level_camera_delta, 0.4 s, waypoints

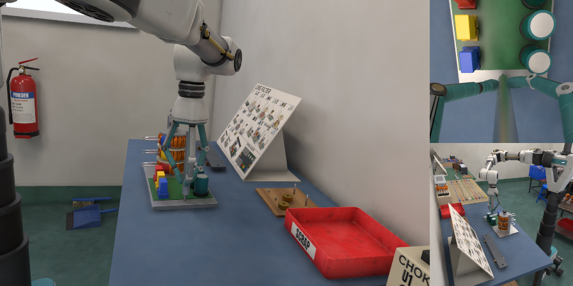R -44 302 728, 0 100 0, 97 0 -26, 10, tips 0 -10 199, 13 7 198, -9 6 199. Base. Camera 373, 2 27 96, 100 -9 0

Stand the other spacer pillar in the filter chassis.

R501508501500500500490t500503499i491497497m504500498
